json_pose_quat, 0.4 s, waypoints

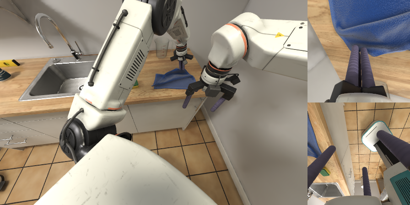R 431 54 1113, 0 0 -100, 0 -100 0, 116. L 763 282 980, 19 -16 -97, -80 54 -25, 9. Camera 113 46 1474, 45 35 -82, 62 -79 0
{"right": {"position": [0.431, 0.054, 1.113], "rotation": [0.001, 1.000, 0.000, -0.001], "gripper": 0.116}, "left": {"position": [0.763, 0.282, 0.980], "rotation": [0.047, -0.464, 0.877, -0.118], "gripper": 0.009}}

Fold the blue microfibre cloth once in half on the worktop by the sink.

{"right": {"position": [0.432, 0.053, 1.112], "rotation": [0.000, 1.000, 0.000, -0.001]}, "left": {"position": [0.741, 0.214, 0.994], "rotation": [0.023, -0.549, 0.833, -0.066], "gripper": 0.004}}
